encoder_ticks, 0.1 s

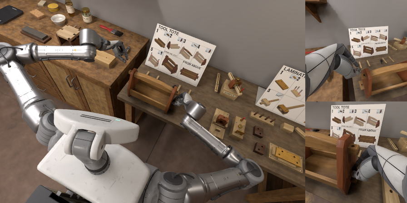R joints 47 60 -58 128 36 -54 96, 604 -104 941, 1 56 -83, 100 -1 0, 4, tips 16 36 134, 17 65 136, 7 48 68, -11 47 60. L joints 63 88 -53 130 75 -47 83, 606 238 1117, 4 -55 -83, -100 -7 0, 0, tips 17 -39 134, 17 -63 136, 7 -47 80, -11 -43 72. Torso joints 689. Base. Camera -10 -150 1815, 52 16 -84, 43 -90 10
2581,2729,1387,3503,2457,1432,3145,4,16,36,134,17,65,136,7,48,68,-11,47,60,2770,3048,1446,3525,2896,1509,2997,0,17,-39,134,17,-63,136,7,-47,80,-11,-43,72,689,0,0,2048

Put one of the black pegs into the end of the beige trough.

2579,2728,1386,3501,2454,1433,3145,0,19,46,131,19,54,132,7,48,69,-11,46,60,2770,3048,1446,3525,2896,1509,2997,0,17,-39,134,17,-63,135,6,-47,80,-11,-43,72,689,0,0,2048
